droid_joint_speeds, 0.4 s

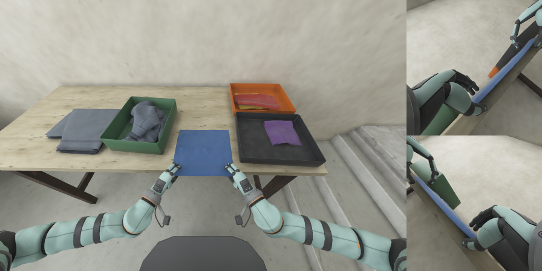R joints 20 54 -64 126 -51 -55 116, 404 -102 805, 69 34 -64, 58 28 77, 27, tips 13 18 105, 18 59 105, 3 58 105. L joints 24 56 -69 126 -50 -59 120, 404 106 805, 69 -34 -64, -58 28 -77, 30, tips 13 -17 105, 18 -60 105, 3 -60 105. Torso joints 202. Base. Head 0 40. Camera 166 0 1321, 64 0 -77, 0 -100 0

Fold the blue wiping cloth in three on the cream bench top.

[0.00, 0.00, 0.00, 0.01, 0.01, 0.00, -0.01, 0.79, 0.003, 0.023, -0.004, 0.000, -0.015, -0.001, 0.000, -0.008, -0.001, 0.00, 0.00, 0.00, 0.01, 0.01, 0.00, -0.01, 0.73, 0.000, -0.006, 0.002, 0.000, -0.003, 0.002, 0.000, -0.001, 0.002, 0.000, 0.000, 0.000, 0.000, 0.00, 0.00]
